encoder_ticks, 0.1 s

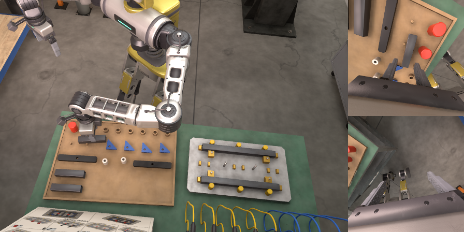R joints 83 53 -57 123 -78 115 -109, 343 -213 226, 0 0 -100, 0 -100 0, 110. L joints 85 39 -89 100 -94 89 18, 448 149 85, 0 1 -100, -69 -72 0, 44. Torso joints 407. Base. Camera 639 666 1032, -42 -31 -85, -66 75 6
2992,2656,1400,3449,1161,3358,810,110,3018,2487,1036,3190,977,3062,2252,44,407,0,0,2048

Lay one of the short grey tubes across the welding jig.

2992,2657,1401,3449,1162,3358,809,110,3007,2474,1033,3175,967,3048,2251,41,407,0,0,2048
